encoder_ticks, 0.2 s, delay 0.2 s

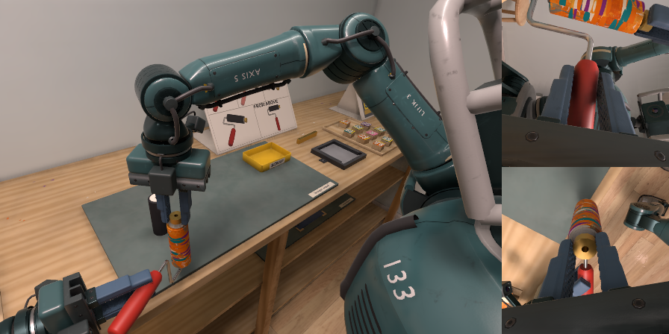R joints 132 -3 -119 76 -40 78 121, 440 56 972, 0 0 -100, -86 -50 0, 22. L joints 48 47 -48 83 153 -90 5, 419 147 904, -41 -91 2, 3 1 100, 24. Torso joints 254. Base. Camera 160 284 1301, 44 -72 -54, -82 -56 7
3550,2019,692,2910,1590,2932,3425,22,2589,2579,1501,2988,3787,1025,2107,24,254,0,0,2048

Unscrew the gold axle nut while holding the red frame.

3471,2053,803,2908,1469,2997,2851,11,2588,2579,1502,2988,3788,1025,2105,9,255,0,0,2048
